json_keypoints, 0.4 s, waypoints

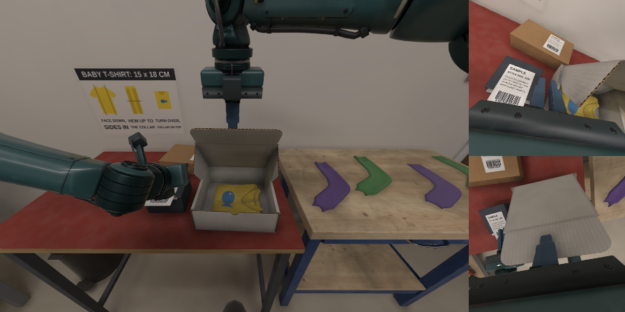R 457 4 297, 11 0 -99, -1 -100 0, 0. L 466 159 157, 84 0 -54, 9 -99 14, 9. Base. Head 0 32. Camera 119 0 430, 85 0 -52, 0 -100 0
{"right": {"points": [444.0, 3.9, 416.4, 456.9, 13.8, 297.1, 456.7, -6.2, 297.0]}, "left": {"points": [365.7, 158.9, 222.5, 467.8, 144.9, 159.4, 465.2, 173.4, 155.5]}, "base": [0.0, 0.0, 0.000], "head": [0.001, 0.551]}

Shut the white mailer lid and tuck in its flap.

{"right": {"points": [444.2, 3.8, 416.1, 457.0, 14.5, 296.7, 456.8, -7.2, 296.8]}, "left": {"points": [397.4, 187.2, 236.2, 482.1, 151.4, 157.7, 482.1, 180.1, 150.3]}, "base": [0.1, 0.0, 0.000], "head": [0.003, 0.553]}
